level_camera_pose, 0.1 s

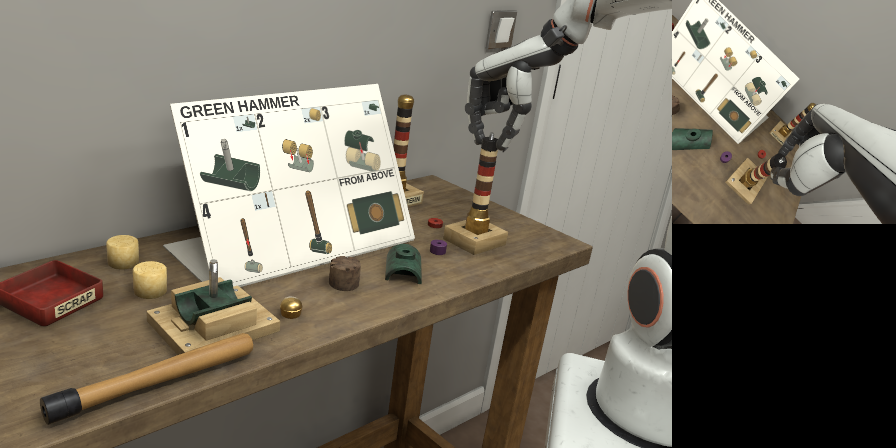R 306 352 1228, 0 100 0, -76 0 66, 11, tips 21 43 177, 22 88 179, 9 63 89, -14 61 79, -31 59 72. Base. Camera 561, 3 41 91, 100 -7 0
R576588557500600500424500566011t500500500i500500500m500500500r500500500l500500500 B500500500

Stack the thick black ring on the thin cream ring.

R576588557500600500424500566012t500499500i500501500l501499501
